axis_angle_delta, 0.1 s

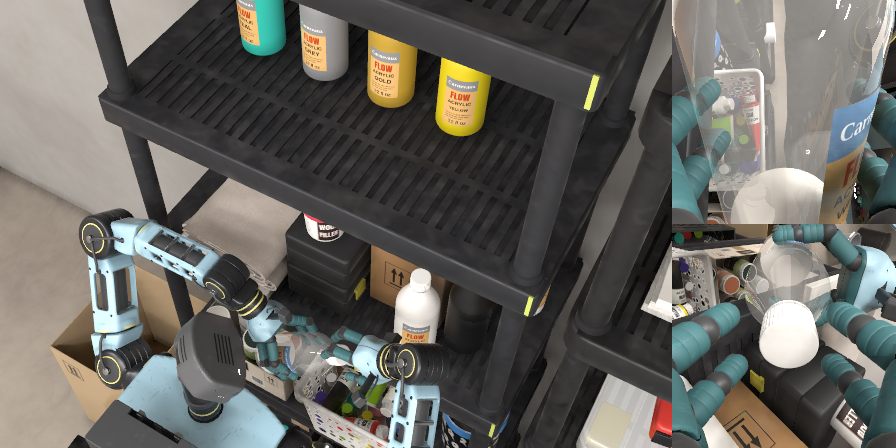R 211 -219 1192, 9 72 -69, -11 70 71, 50, tips 19 -33 131, 19 33 131, -19 33 131, -19 -33 131. L 220 -113 1084, 0 -70 -71, -100 5 -4, 73, tips 19 44 131, 19 -45 132, -19 -44 133, -19 45 132. Camera -454 -626 2593, 52 33 -79, 51 -86 -2

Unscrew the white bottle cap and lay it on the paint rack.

right position: 0.0 0.4 -0.5; rotation: 0.09 0.75 -0.66 28.4; gripper: 4.1; thumb: 0.0 0.6 -0.1; index: 0.0 -0.7 -0.1; middle: 0.0 -0.7 -0.1; ring: 0.0 0.7 -0.1
left position: -0.1 0.0 0.0; gripper: 5.9; thumb: 0.0 -3.2 -0.5; index: 0.0 5.3 -1.5; middle: 0.0 5.1 -1.5; ring: 0.0 -5.2 -1.5
